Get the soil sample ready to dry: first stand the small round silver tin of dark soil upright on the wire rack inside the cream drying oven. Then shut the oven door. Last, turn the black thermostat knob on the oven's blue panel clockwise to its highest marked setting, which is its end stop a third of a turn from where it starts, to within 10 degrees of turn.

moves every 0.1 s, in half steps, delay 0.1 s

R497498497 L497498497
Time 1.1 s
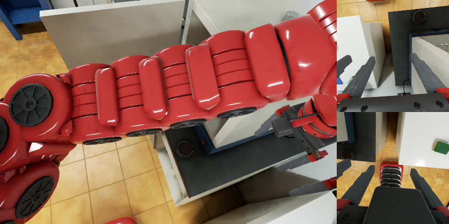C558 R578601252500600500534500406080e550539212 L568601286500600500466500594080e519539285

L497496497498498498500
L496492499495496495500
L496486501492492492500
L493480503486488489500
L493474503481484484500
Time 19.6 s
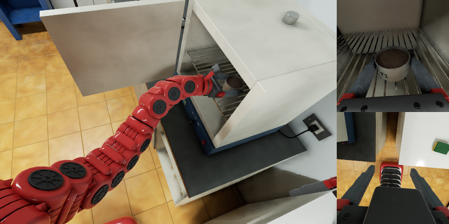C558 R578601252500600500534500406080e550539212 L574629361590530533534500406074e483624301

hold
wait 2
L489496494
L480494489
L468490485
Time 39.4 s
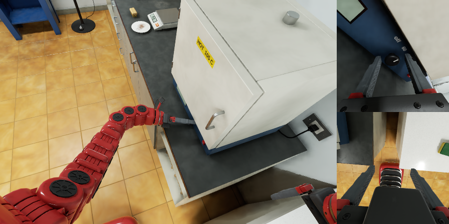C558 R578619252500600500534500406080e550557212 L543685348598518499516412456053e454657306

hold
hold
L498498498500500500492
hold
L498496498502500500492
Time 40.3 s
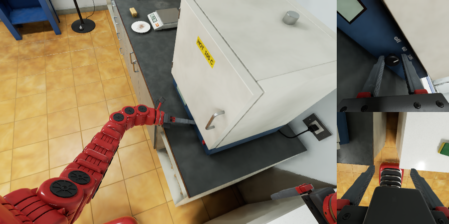C558 R578619252500600500534500406080e550557212 L542685348598519499517412455034e454657306

L501494496500500498492
hold
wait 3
L501492496506502501500
L501492496511502505500
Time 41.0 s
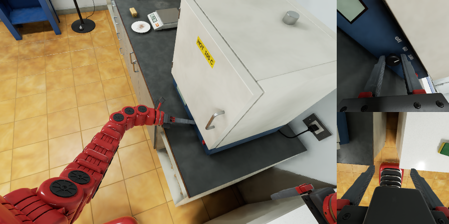C558 R578619252500600500534500406080e550557212 L542685348598519500517412456034e454657306

L501494496521502507500
L501494496529500508500
L501494496536500512500
L501494496540500513500
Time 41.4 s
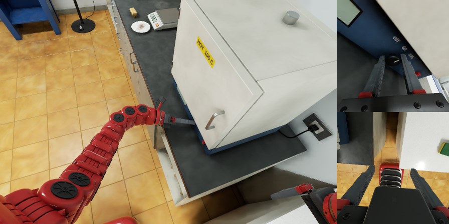C558 R578619252500600500534500406080e550557212 L542686348597523501520417447034e454657304

L500494498544502516500
L500494498544502516500
L500494498546502516500
L500494498546500516500
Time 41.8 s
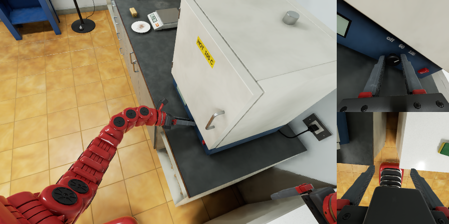C558 R578619252500600500534500406080e550557212 L542686348595531508527437427034e452657300

L500494498546500516500e499506475
L500494498546502516500
L500494498546502516500
L500494498546502516500
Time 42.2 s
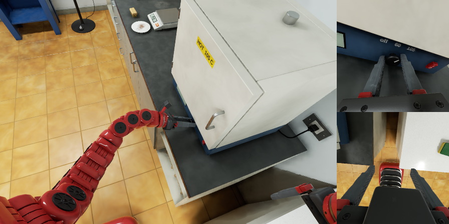C558 R578619252500600500534500406080e550557212 L542686349592536516532457415034e451658296

L500494498546502516500
L500494498546502516500
L500494498546502516500
L498494498546502516500
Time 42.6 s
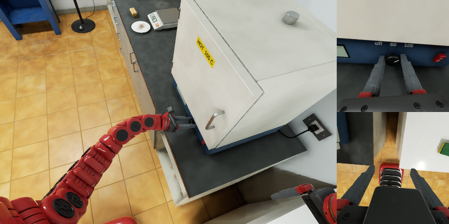C558 R578619252500600500534500406080e550557212 L542686349588540527535488407034e449658292

L498494498546502516500
L498494498546502516500e500504482
L498494500546502516500
L498494500546502516500
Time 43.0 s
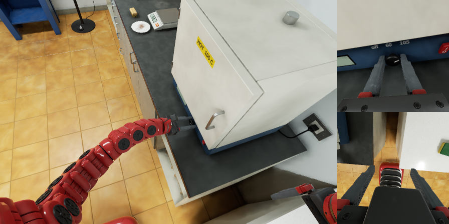C558 R578619252500600500534500406080e550557212 L542686349584539536535512407034e448658290

L498494500546502516500
L500494500545502518500
L500494500545502518500
L500494500545502518500
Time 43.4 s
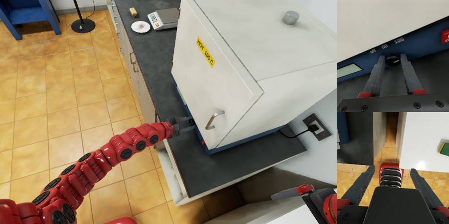C558 R578619252500600500534500406080e550557212 L542686349581536546532539413034e447658287

L498494500545502518500
L498494500546502516500
L498494500542500515500
L498494500538500514500
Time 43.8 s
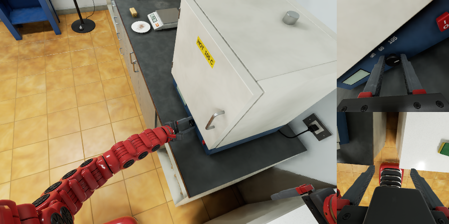C558 R578619252500600500534500406080e550557212 L542686349578531554527563427034e448662282

L498494500532500511500
L498492500527500510500
L498492500523500507500e517514479
L498492500519500506500
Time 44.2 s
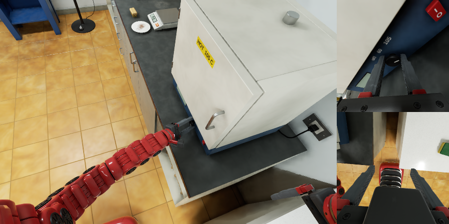C558 R578619252500600500534500406080e550557212 L542686349576525560521579442034e451666277

L498492500517500506500
L498492500515500505500
L498492500513500505500
L498492500511500505500
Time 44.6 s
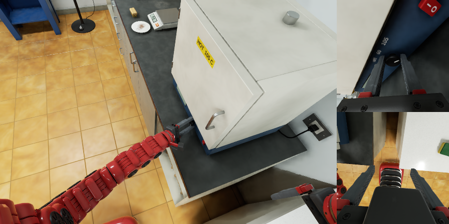C558 R578619252500600500534500406080e550557212 L542686349575522562518584449034e452667275

L498492500511500505500
L498496498500500500500
hold
hold
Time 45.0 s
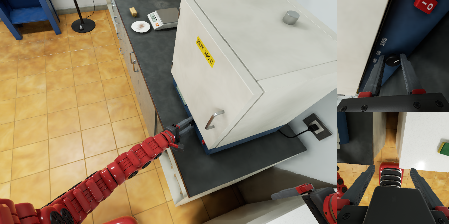C558 R578619252500600500534500406080e550557212 L542686349575521563516586452034e452667274

hold
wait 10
L498496498500500500516
hold
hold
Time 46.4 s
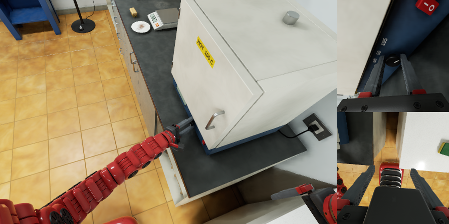C558 R578619252500600500534500406080e550557212 L542686349575521563517585451034e452667274

hold
hold
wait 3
L493496492
L485492486
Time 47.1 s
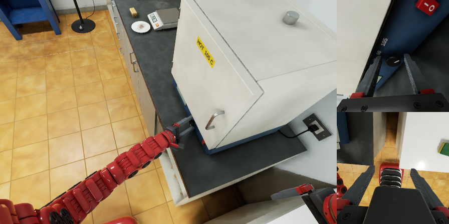C558 R578619252500600500534500406080e550556212 L542685349575522563517585450050e453667274

L474488478
L466484470500500498500e475508466
L457478464
L450472458e469506446
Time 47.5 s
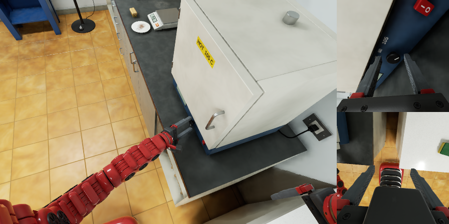C558 R578619252500600500534500406080e550556212 L539684346575522563517585450050e449668271

L447462454
L446460449e467500437
L448456450
L451454451
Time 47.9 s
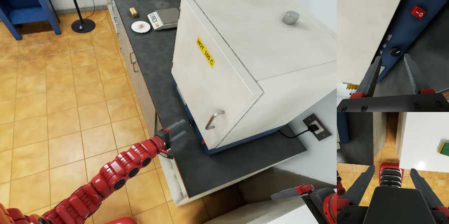C558 R578619252500600500534500406080e550556212 L529679338575522563517585450050e442668259

L453450453
L454448455
L458452460
L464456468
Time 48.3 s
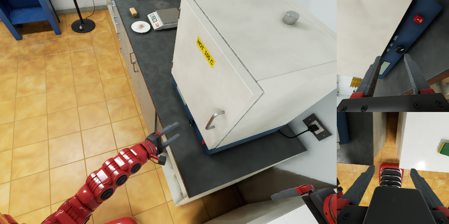C558 R578619252500600500534500406080e550556212 L522672332575522563517585450050e438667253

L472464478
L479476483
L486484489
hold
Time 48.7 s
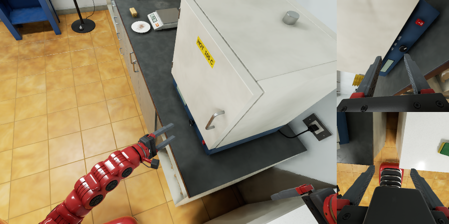C558 R578619252500600500534500406080e550556212 L517666328575521563517585451050e433664249

hold
hold
hold
hold
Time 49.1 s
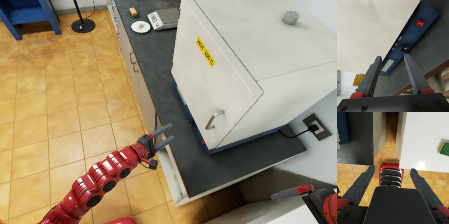C558 R578619252500600500534500406080e550556212 L516666327575521563517585450050e432664249

hold
hold
hold
hold
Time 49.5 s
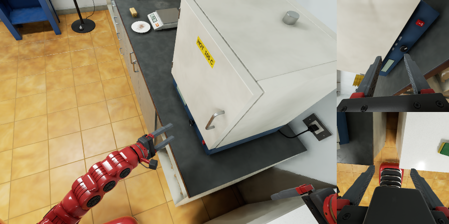C558 R578619252500600500534500406080e550556212 L516666327575521563517585451050e432664249

hold
hold
hold
hold
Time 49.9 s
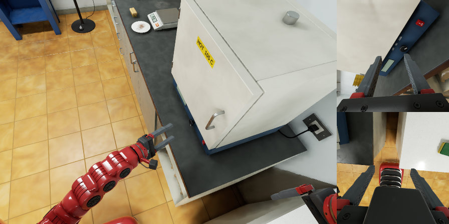C558 R578619252500600500534500406080e550556212 L516666327575521563517585451050e432664249

done
